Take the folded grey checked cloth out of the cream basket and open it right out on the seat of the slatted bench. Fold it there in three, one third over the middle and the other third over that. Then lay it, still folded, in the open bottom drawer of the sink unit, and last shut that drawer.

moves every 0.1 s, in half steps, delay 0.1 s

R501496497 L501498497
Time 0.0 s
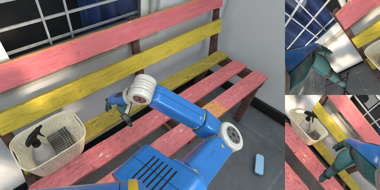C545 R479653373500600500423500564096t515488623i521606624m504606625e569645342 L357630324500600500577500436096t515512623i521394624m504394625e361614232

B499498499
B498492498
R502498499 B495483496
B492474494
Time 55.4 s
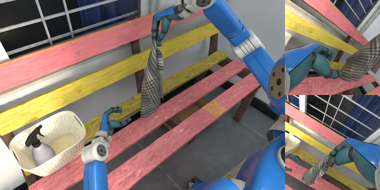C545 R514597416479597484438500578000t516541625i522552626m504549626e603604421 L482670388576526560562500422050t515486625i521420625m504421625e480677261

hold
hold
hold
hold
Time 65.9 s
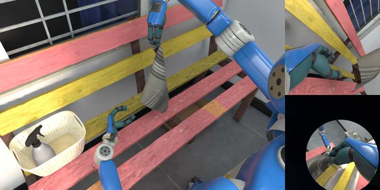C545 R514598417507600497455500411000t515541625i522552626m504549626e581589408 L486680399578500562562500422050t515486625i521420625m504421625e496690274

hold
hold
hold
R504498503500516500500 L504492498501498502500
R504498507500530500500 L508486498499496503500
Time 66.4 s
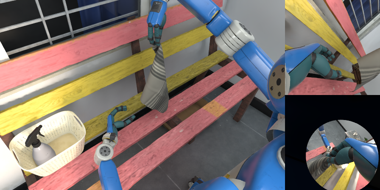C545 R514598417507600497454500411000t515541625i522552626m504549626e581589408 L486680399578500562562500422050t515486625i521420625m504421625e496690274

R507500510501538502500 L511484499497496504500
R505500509501538502500 L511484499496496505500
R505500509501538502500e548506522 L510486497496496505500
R502498508501538502500 L508486498497496504500
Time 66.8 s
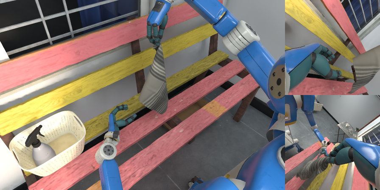C545 R515599419505600496432501426000t516541625i522552626m504549626e589592413 L488678399576504565565500424050t515486625i521420625m504421625e494689272

R505498509501538502500 L510486497497496504500
R505500509501538502500 L511484499496496502500
R505498509500540500500 L510484497496494502500
R504498507500538500500 L510484497497494504500e479486491
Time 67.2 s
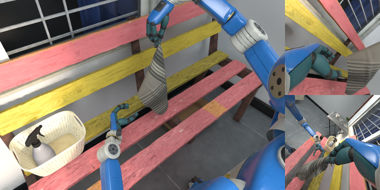C545 R515599421504600496415501448000t516541625i522552626m504549626e598592417 L489675399574507567567499426050t515486625i521420625m504421625e491687269

R502498508501538502500 L510486497497496504500e482486491
R502500508501538502500 L511484499497496504500
R503500510501538502500 L511484499497496504500
R505498509501538502500 L510484497497496504500
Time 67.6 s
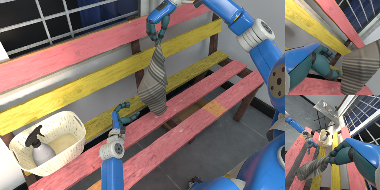C545 R515599423502600495404501473000t516541625i522552626m504549626e605592419 L491673398571510570570499429050t515486625i521420625m504421625e488684267

R504498507501540502500 L510486497497496504500
R504498507501538502500 L510486497497496504500
R504498507503538501500e521484498 L511484499496496502500
R502498508502538499500e518482495 L508484498496496502500
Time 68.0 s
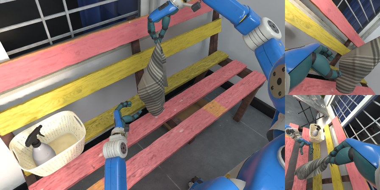C545 R516600425500600496400500501000t516541625i522552626m504549626e611591420 L493671398569513571572500431050t515486625i521420625m504421625e489685267

R502498508500538500500t500513496 L510484497497496504500
R502498508501538502500 L508486498497494504500
R503500510503538501500 L509486500497494504500
R505500509502540499500 L511486499497496504500
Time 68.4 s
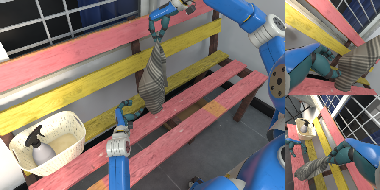C545 R516600427499600496404500529000t516542625i522552626m504549626e614588419 L494668398566516573575499433050t515486625i521420625m504421625e492688269

R504498507500538500500 L510486497497496504500
R502498508500538500500 L510484497497496504500
R502498508502538499500 L510484497497496504500e506504508
R502498508501540497500 L510486497496496505500e505504509
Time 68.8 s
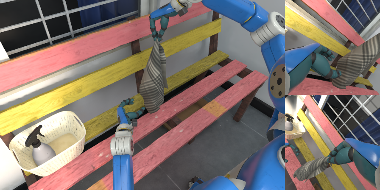C545 R516600429498600497414500551000t516542625i522553626m504549626e615585418 L496666398564519575576500435050t515486625i521420625m504421625e495690270

R501498506501538497500 L510486497497496504500e507506510
R502500508502538499500 L509484500496494502500e511506512
R502500508502538499500 L509484500496494502500e511504512
R504498507502538499500 L511484499497496504500e510504511
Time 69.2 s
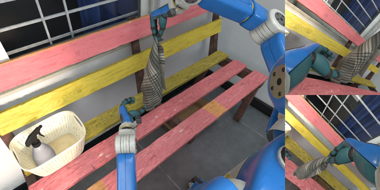C545 R516601431499600498431501573000t516542625i522553626m504549626e612582416 L498664398561522576578500438050t515486625i521420625m504421625e497691272

R502498508502538499500 L510486497497496504500
R502498508500538500500 L508486498497496504500
R502500508500540500500e476484488
R502500508502538499500 L504494498
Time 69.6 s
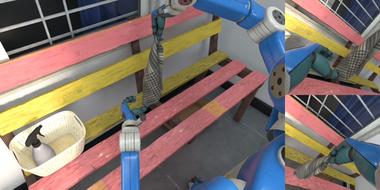C545 R516601433498600498457501590000t516542625i522553626m504549626e608580414 L499661398557525578580500441050t515486625i521420625m504421625e499692274

R502498508502538499500
R504498507501538497500
R502498508501538497500
R502500508502538499500
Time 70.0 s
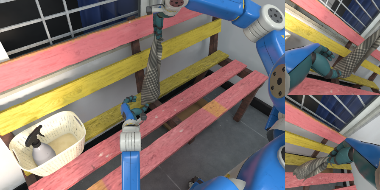C545 R517602435499600499483501599000t516542625i522553626m504549626e603577412 L499661398557526578580500441050t515486625i521420625m504421625e499692274

R502500508502538499500
R504498507502536499500e468488483
R502498504500524500500e478488484
hold
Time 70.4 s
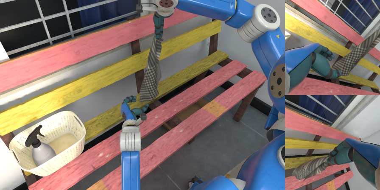C545 R517602437500600500510500600000t516542625i522553626m504549626e596576409 L499661398557526578580500441050t515486625i521420625m504421625e499692274

hold
hold
hold
hold
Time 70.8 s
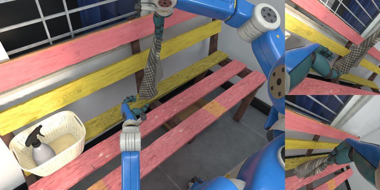C545 R517602437500600500511500599000t516542626i522553626m504549626e595575408 L499661398557526578580500441050t515486625i521420625m504421625e499692274

hold
hold
hold
hold
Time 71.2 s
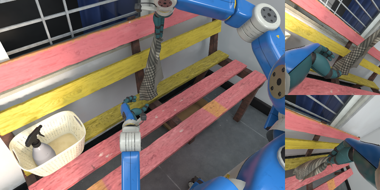C545 R517602437500600500511500599000t516542626i522553626m504549626e596575408 L499661398557526578580500441050t515486625i521420625m504421625e499692274

hold
hold
hold
hold
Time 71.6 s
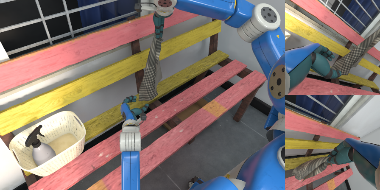C545 R517602437500600500511500599000t516542626i522553626m504549626e596575408 L499661398557526578580500441050t515486625i521420625m504421625e499692274

hold
hold
hold
hold
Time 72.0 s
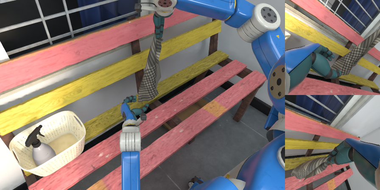C545 R517602437500600500511500599000t516542626i522553626m504549626e596575408 L499661398557526578580500441050t515486625i521420625m504421625e499692274

hold
hold
hold
hold
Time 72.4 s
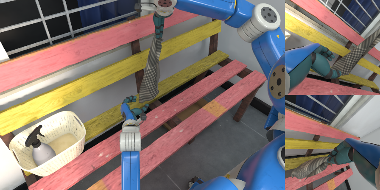C545 R517602437500600500511500599000t516542626i522553626m504549626e596575408 L499661398557526578580500441050t515486625i521420625m504421625e499692274

hold
hold
hold
hold
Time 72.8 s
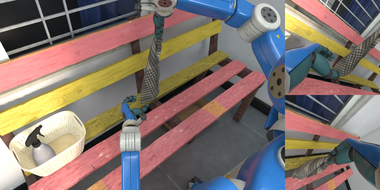C545 R517602437500600500511500599000t516542626i522553626m504549626e596575408 L499661398557526578580500441050t515486625i521420625m504421625e499692274

hold
hold
hold
hold
L519500506500488500500t500488500i500512500m500512500
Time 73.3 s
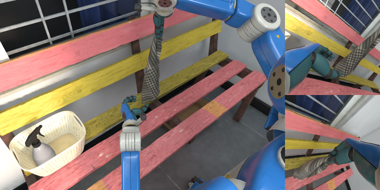C545 R517602437500600500511500599000t516542626i522553626m504549626e596575408 L499661398557526578580500441050t515486625i521420625m504421625e499692274

L537502514500478500500
L547500521502474499500t500498500i500501500m500501500e586532534
L546498519503474501500t501494499i500503499m500501499e574520529
L546500519502472499500t500499500i500501500m500502500e570516526
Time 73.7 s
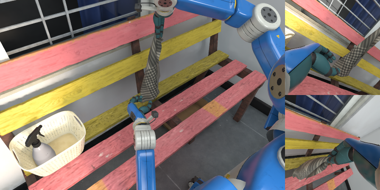C545 R517602437500600500511500599000t516542626i522553626m504549626e596575408 L505662401548525584587500451032t515477625i521430625m504430626e511697279

L546500519504472498500t500494499i500506499m500505499e569512527
L544500520504472498500t500493498i499506499m500505499e565510529
L544500520503474501500t500499500i500501500m500501500e561504529
L544500520502474499500t500499500e556500529
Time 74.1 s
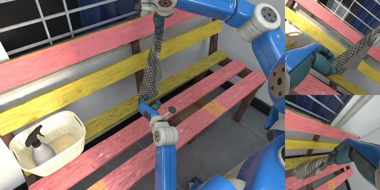C545 R517602437500600500511500599000t516542626i522553626m504549626e596575408 L513662406530523592595500469024t515472624i521434624m504433625e525700285

L543500518502474499500t500504501i500497501e550496530
L540502520502474499500t500498500i500501500m500501500e538494534
L535500524503476501500t500502500i500500501m499500500e525490539
L525498525501484502500m499500500e507490535
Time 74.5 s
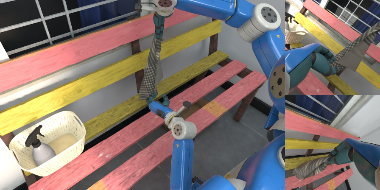C545 R517602437500600500511500599000t516542625i522553626m504549626e596575408 L522663411510521597599500489024t515472624i521433625m504433625e535699292

L515498524m500499500e491490530
L508500523e482490525
L504500525m501500500e479490525
L503498528e478488527
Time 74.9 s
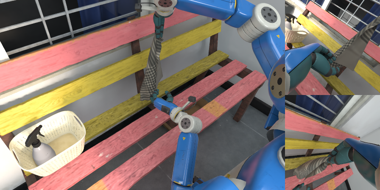C545 R517602437500600500511500599000t516542625i522553626m504549626e596575408 L525663417505521598600501494027t515474624i521432626m504432625e535697298

L503498528e478488527
L502500526e480488526
L501500524e481488524
L501498515e488492515
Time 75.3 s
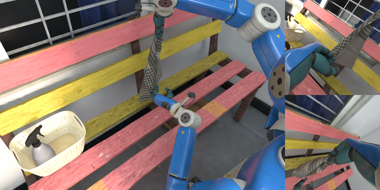C545 R517602438500600500511500599000t516542626i522553626m504549626e596575408 L525664423506521598600501494026t515474624i521432626m505433625e530695303

Le495496507
hold
hold
hold
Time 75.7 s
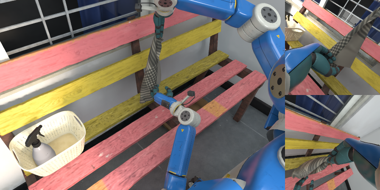C545 R517602437500600500511500599000t516542626i522553626m504549626e596575408 L525664424506522597600501494026t515474624i521432626m505433625e529694306

hold
L497498499
hold
hold
